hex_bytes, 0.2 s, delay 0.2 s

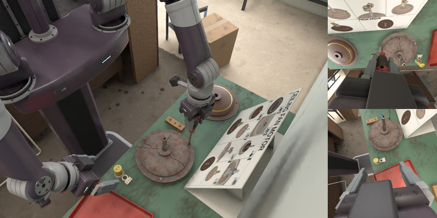R -174 658 275, 39 82 42, 73 0 -68, 94. L 96 663 444, 0 100 0, -80 0 -60, 33. Base. Camera 865, 0 80 60, 100 0 0

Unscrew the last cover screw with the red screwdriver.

8008008008008008000017F57E07F97FA80B44AC04800800800
